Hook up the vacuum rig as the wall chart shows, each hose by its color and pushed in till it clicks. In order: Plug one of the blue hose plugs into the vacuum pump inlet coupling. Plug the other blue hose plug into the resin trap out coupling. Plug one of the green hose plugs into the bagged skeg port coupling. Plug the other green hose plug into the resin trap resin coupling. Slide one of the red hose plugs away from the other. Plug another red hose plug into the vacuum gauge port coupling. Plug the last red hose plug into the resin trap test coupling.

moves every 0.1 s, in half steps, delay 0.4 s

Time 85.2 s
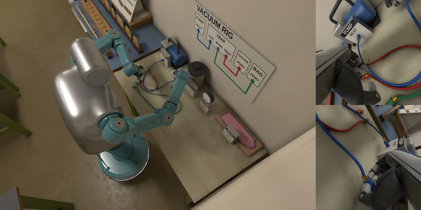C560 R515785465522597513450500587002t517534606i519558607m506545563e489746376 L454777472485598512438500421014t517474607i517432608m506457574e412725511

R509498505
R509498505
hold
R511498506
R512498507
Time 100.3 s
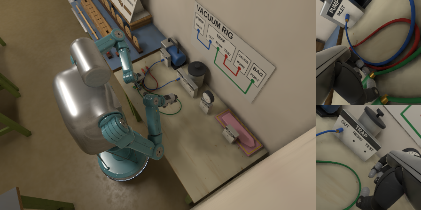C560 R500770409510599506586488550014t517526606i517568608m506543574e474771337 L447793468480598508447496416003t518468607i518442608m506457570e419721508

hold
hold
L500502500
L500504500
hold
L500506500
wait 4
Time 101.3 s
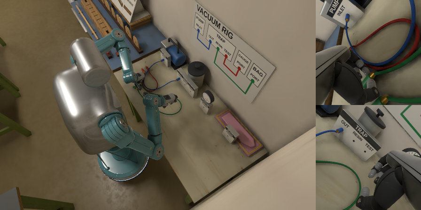C560 R500770409510599506586488550014t517526606i517568608m506543574e474771337 L447793468480598507447496416003t518468607i518442608m506457570e419721508

hold
L500500500t499499499
hold
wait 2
Li501502499
Li500501500
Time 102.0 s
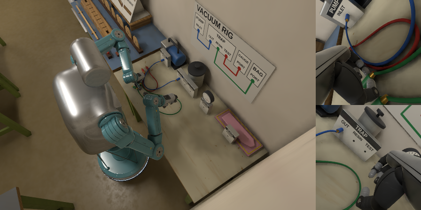C560 R500770409510599506586488550014t517526606i517568608m506543574e474771337 L447793468480598507447496416003t518468606i518442608m506457570e419722508

Lt500501500i500499500
Lt500502500
Lt500503501i500498500
Lt500503501i500497500
Lt500503500
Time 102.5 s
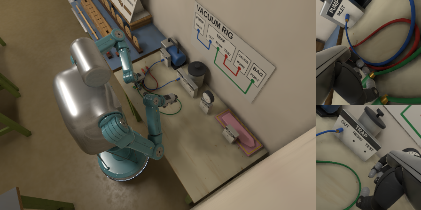C560 R500770409510599506586488550014t517526606i517568608m506543574e474771337 L447793468480598507447496416004t517468606i518441609m506457570e419722508

hold
hold
Lt500499500i499499500
Lt500499500
L500502500
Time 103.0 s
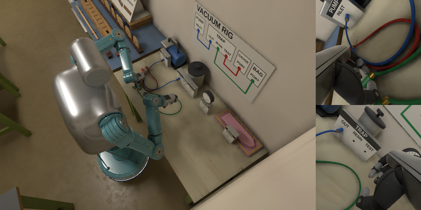C560 R500770409510599506586488550014t517526606i517568608m506543574e474771337 L447793468480598507447495416009t517472607i518438608m506457570e419722508

L500504500t500499500i500499500m500500502
L500504500t500498500
L499504502i500499499m500500502
Lt500499500
Li500499500
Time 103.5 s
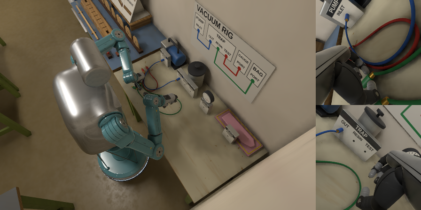C560 R500770409510599506586488550014t517526606i517568608m506543574e474771337 L447794468480598507447496416009t517471606i518437608m506457570e419722508

hold
hold
hold
Lt500495500i500504501m500500502
hold
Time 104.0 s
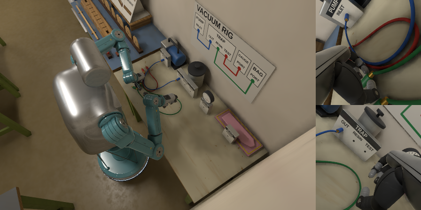C560 R500770409510599506586488550014t517526606i517568608m506543574e474771337 L447794469480598508447496416008t518470606i518437607m506457573e419722508

Li500505500
L498502499t500501499i500501499
Lt501499498i501504498m500500498
Lt501498498m500500497
L498500499500500500500m500500497
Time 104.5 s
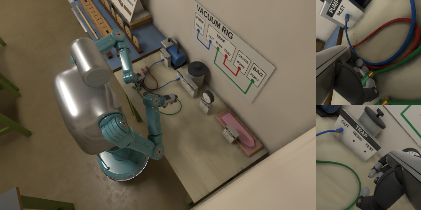C560 R500770409510599506586488550014t517526606i517568608m506543574e474771337 L447794469481598508447496416003t517466607i518438608m506457574e419722508

Lm500500497
L500502500m500500497
Lt500497499i501504498m500500497
Lm500500497
Lm500500497
